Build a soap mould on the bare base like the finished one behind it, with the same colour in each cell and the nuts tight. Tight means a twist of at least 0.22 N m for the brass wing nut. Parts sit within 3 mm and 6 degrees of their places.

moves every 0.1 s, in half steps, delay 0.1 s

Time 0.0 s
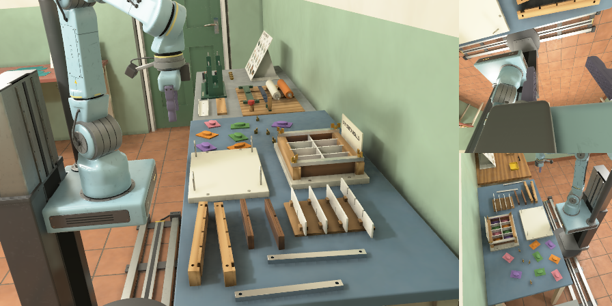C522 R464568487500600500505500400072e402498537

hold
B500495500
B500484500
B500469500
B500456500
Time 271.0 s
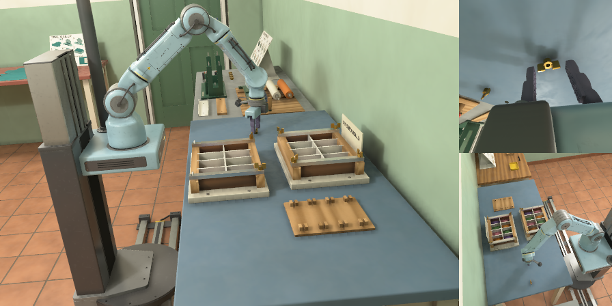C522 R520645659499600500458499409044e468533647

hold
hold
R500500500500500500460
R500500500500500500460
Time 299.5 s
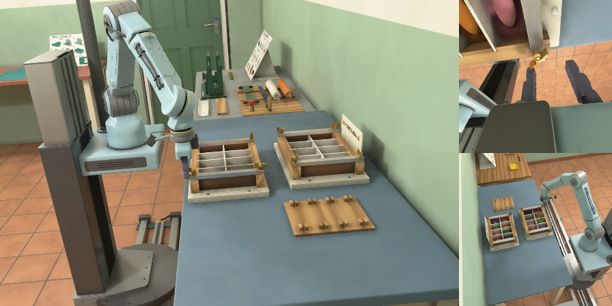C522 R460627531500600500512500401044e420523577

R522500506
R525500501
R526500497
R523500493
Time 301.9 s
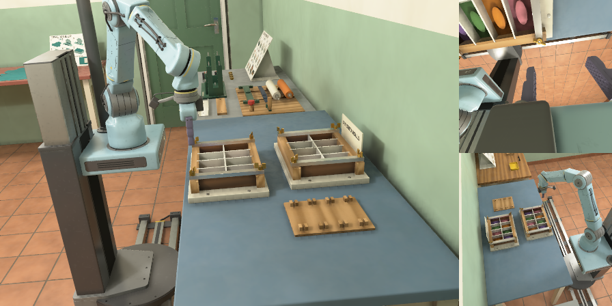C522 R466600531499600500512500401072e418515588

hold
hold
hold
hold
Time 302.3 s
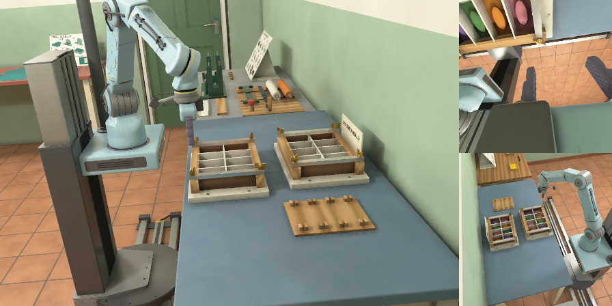C522 R466600531499600500512500401072e418515588

done
